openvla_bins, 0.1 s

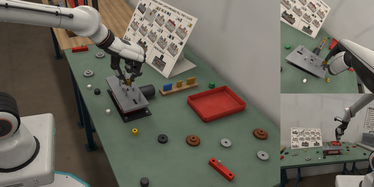R -44 -56 995, 0 78 63, 92 -25 30, 3, tips 22 49 176, 23 82 177, 10 64 89, -14 61 80, -31 59 73. Base. Camera 755, 0 -77 -64

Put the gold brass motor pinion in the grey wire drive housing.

123 124 138 128 128 128 0 128 128 128 128 128 128 128 128 128 128 128 128 128 128 128 128 128 128
